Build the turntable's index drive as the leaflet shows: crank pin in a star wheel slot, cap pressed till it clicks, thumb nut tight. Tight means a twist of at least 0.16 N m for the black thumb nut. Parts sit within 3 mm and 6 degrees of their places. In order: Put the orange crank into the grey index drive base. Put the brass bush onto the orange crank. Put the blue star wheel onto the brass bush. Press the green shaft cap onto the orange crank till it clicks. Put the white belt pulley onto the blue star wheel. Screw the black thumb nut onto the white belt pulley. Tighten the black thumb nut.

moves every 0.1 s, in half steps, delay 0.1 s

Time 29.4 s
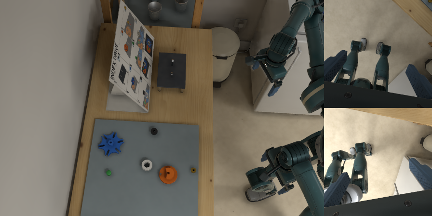C562 R593775425499600500466500594110e635739485 L598795343500600499465501594110e627748274

hold
B501499502
B503495507
B507490513
B511484520
B514479527
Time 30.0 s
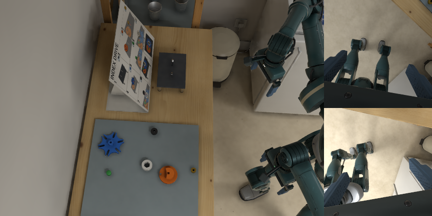C562 R591775424499600500464500593110e631739486 L597795343500600499463501593110e627748275

B517475533
B520472538
B523469542
B524466546
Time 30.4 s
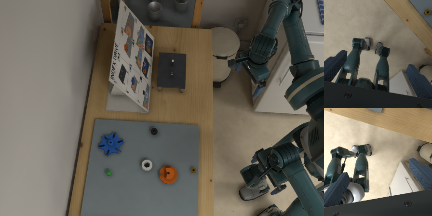C562 R576775423499600500456500590110e611739487 L589795342500600499455501589110e625748277

B526464549
B527463550
B527463551
B526463550
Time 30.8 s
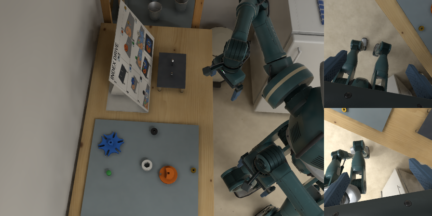C562 R554775417499600499444500583110e580739486 L579795339500600499443501582110e623748279

B526464549
B525465547
B523468544
B521471539
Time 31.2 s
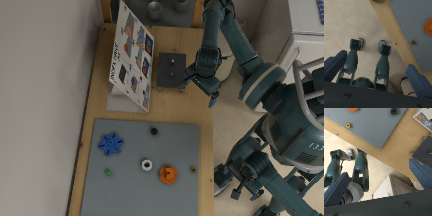C562 R533775409499600499433500574110e548739480 L568795335500600499432501573110e621748282

B518474534
B515478529
B511483523
B508489516
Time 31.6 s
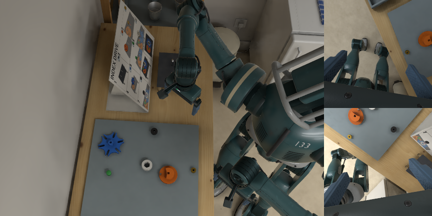C562 R518775400499600499426500567110e526739473 L561795330501600499425501566110e619748284

B504494509
hold
hold
hold
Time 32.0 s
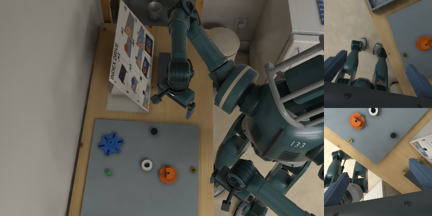C562 R514775397499600499423500564110e520739471 L559795329501600499423501563110e618748284

hold
hold
hold
L502500500 B500500499
L504500498500498500500 B500500497
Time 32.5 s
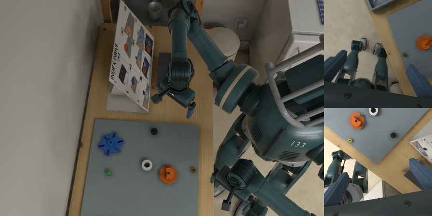C562 R514775398499600499424500564110e520739471 L559795329501600499423501563110e618748284

L504500496 B501501495
L506500497500498500500 B502501493
L508500497500496500500 B502501491
L511500495 B502501490
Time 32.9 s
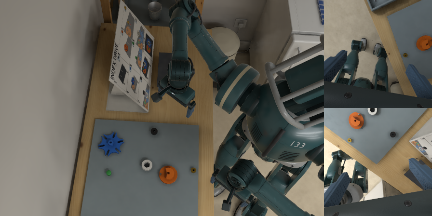C562 R514775399499600499425500566110e521739472 L559795329500600499423501564110e618748283

L511500495500496500500 B502501489
L513500493500494500500 B502501487
L515500493500494500500 B502501485
L515500493500494500500 B503501484
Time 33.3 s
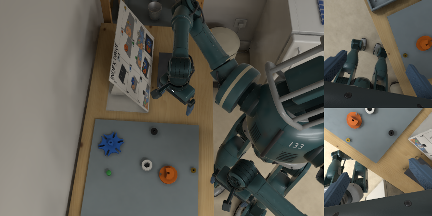C562 R514775401499600499427500568110e523739474 L559795329500600499423501563110e616748281

L517500492500492500500 B503501483
L517500492500492500500 B503502481
L519500492500492500500 B503502480
L521498492500492500500 B504502479
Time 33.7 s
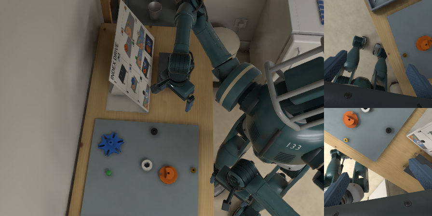C562 R514775406499600499431500572110e527739477 L559795329500600499423501563110e614748278

L521500490500492498500 B504502478
L521500488500492498500 B504502477
L523500488500490500500 B504502476
L525500488500490500500 B504502476
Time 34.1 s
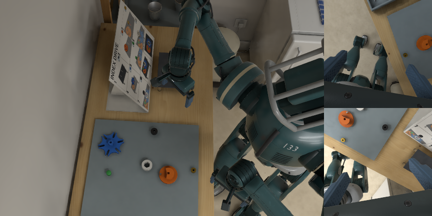C562 R515775410499600499435500576110e532739481 L559795329501600499423501564110e610748274

L523500490500490500500 B504502475
L523500488500490500500 B505502475
L525500490500490500500 B505502474
L525500488500490500500 B504502474
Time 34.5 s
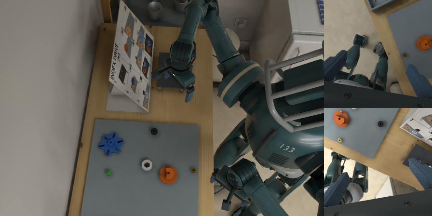C562 R516775416499600499441500581110e538739485 L559795329500600499423501563110e605748271

L525500488500490500500 B504502474
L525498488500490500500 B504503475
L523500488500490500500 B505503475
L523500488500490498500 B505502475
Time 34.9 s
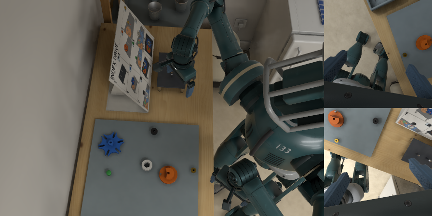C562 R518775422499600499447500585110e545739489 L559795329500600499423500564110e601748267

L523500488500490498500e523492490 B504502476
L523500490500492500500 B504502476
L523500490500492500500 B504502477
L521500490500492500500 B504502477
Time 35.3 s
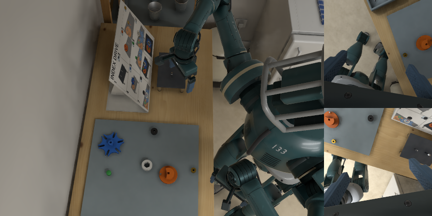C562 R520775427499600499453500588110e551739492 L559795329500600499423500564110e596747264

L519500490500490500500 B504502479
L521500492500492500500 B504502480
L519500492500492500500 B503501481
L517500492500494500500 B503501482
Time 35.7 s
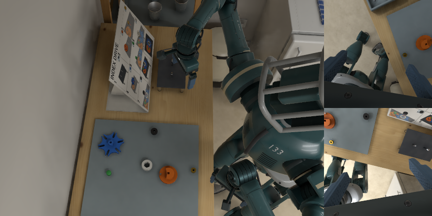C562 R521775431499600499459500591110e557739494 L559795329500600500423500564110e591747261

L515500493500494500500 B503501483
L515500493500494500500 B503502485
L513500493500494498500 B502502486
L511500493500494500500 B502501488
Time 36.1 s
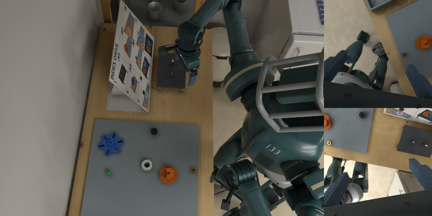C562 R523775434499600500463500593110e562739496 L559795329500600500423500564110e587747260

L511500495 B502501489
L508500497500498500500 B502501491
L506500497500498498500 B501501492
L504500496 B501500494
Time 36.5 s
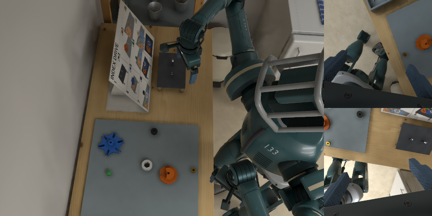C562 R524775436499600500466500594110e565739497 L558795329500600500423501564110e585747259

L504500498500498500500 B500500496
hold
hold
hold
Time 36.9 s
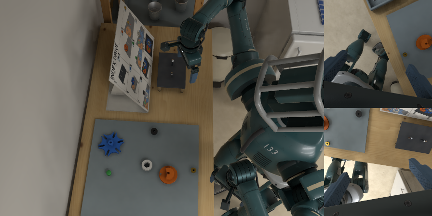C562 R525775437499600500467500594110e567739497 L559795329501600500423501564110e584747259

hold
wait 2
R498502500498502500500
R494506501494504499500
R490512503492508499500
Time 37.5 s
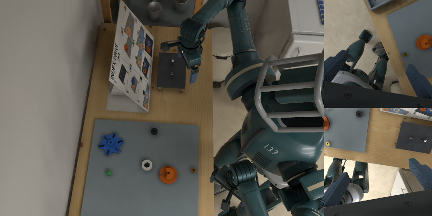C562 R524775437499600499468501595110e567739497 L559795329501600500423501564110e584747259

R486516503488512499500
R482522500484516496500
R476528500482516494500
R472534495480518494500
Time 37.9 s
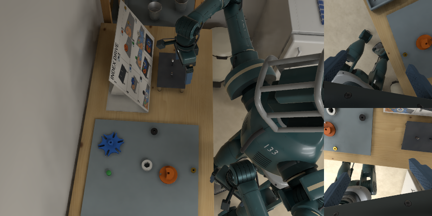C562 R521779437501599489477511597110e565746500 L559795329501600500423501564110e584747259

R471540489478520494500
R470546481479520492500e471566509
R466550473479518488500e457574504
R463554462479516486500e450576497
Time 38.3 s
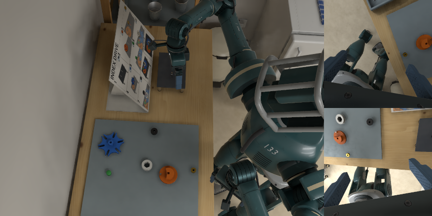C562 R515788435504597474491526596110e560758502 L559795329501600500423501564110e584747259

R465556450481516484500
R470558437483514484500e438572480 Le500500498
R473560423486510483500e434562472
R476556411489506485500e429552461
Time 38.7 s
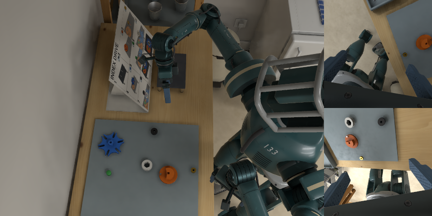C562 R508800423512591461505539592110e548774500 L559795329501600500423501564110e584747259

R485558402495502485500e422548450
R492554397499500488500e421538440
R498550393503498488500e420528432
R506548392507498493500e423514424
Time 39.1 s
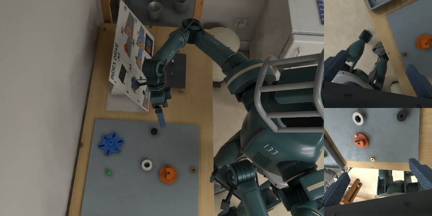C562 R506811403521589459510540591110e533784489 L559795329501600500423501564110e584747259

R512546397512496497500e427504421
R517544403516494502500e432492417
R518544413518494504500e440482416
R519542423519494508500e447474419
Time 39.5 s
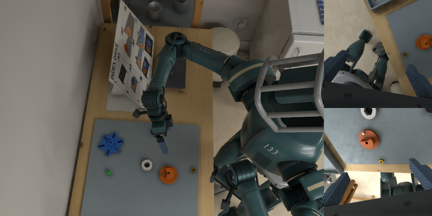C562 R509821382524592469508530595110e517786472 L559795329501600500423501564110e584747259

R518538435521494512500e455468421
R515538447521494514500e463466424
R510534457519494516500e471462427
R505532466518496518500e478460438
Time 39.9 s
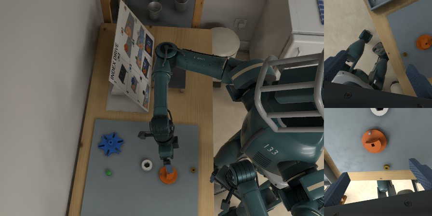C562 R513829369517597484501516599110e508779455 L559795329501600500423501564110e584747259

R502528476516498518500e483462442 Le500500500
R500524482514498517500e489466449
R497520488513498515500e494472461
R495514491509498513500 Le502500500
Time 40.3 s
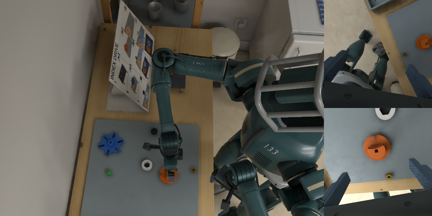C562 R513835364505600495498505600110e504772442 L559795329501600500423501564110e584747259

R494510495507498509500
R496504498505498507500e498486484
hold
hold
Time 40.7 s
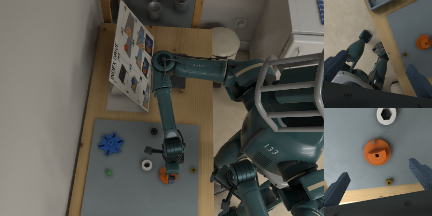C562 R512837363499600500497500600110e504768437 L559795329501600500423501564110e584747259

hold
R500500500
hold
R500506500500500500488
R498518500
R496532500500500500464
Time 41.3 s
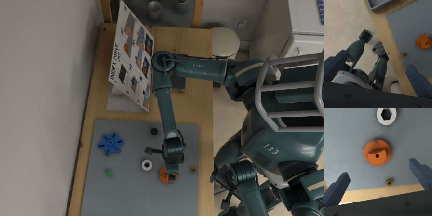C562 R512837363499600500497500600108e504768436 L559795329501600500423501564110e584747259

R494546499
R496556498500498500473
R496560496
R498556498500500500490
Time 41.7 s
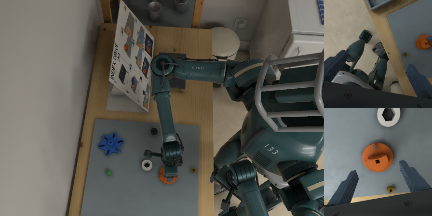C562 R511846363499600500496500600072e503773435 L559795329501600500423501564110e584747259

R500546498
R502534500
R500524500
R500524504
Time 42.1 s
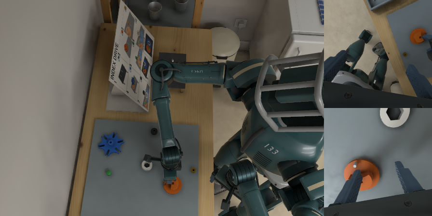C562 R511854362499600499496500600062e503778434 L559795329500600500423501564110e584747259

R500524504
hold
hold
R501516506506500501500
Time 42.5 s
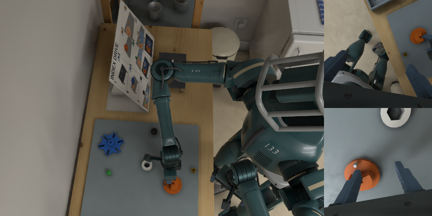C562 R511855362499600497496503600062e504778435 L559795330500600500423501564110e584747259

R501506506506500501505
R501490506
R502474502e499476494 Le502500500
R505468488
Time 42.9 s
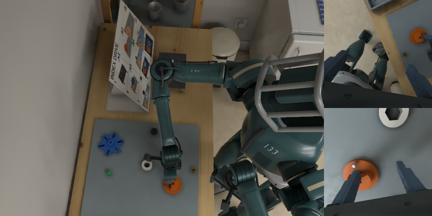C562 R511854363499600499496501600067e504778435 L559795329501600500423501564110e584747259

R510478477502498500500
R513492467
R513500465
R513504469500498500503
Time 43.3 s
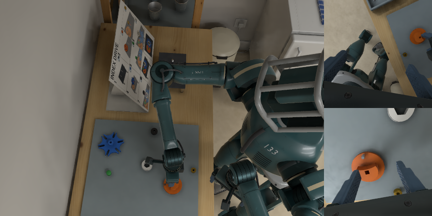C562 R513850358499600500495500600067e503775430 L559795329501600500423501564110e584747259

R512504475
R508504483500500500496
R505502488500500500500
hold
